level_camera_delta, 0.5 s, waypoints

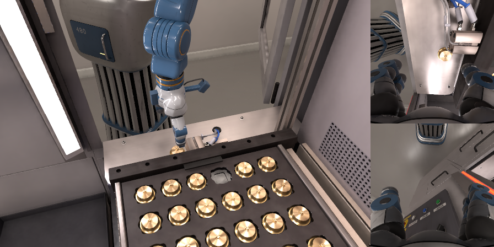R -452 192 652, 0 100 0, 87 0 -49, 115, tips 0 -72 116, 15 70 117, -15 70 117. L -41 437 477, -2 100 4, 33 5 -94, 101, tips 0 63 116, 15 -61 118, -15 -61 118. Camera 596, -1 68 73, 100 2 0

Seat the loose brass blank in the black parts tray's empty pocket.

R500501500 L502527499500500500501t500500500i500499500m500499500
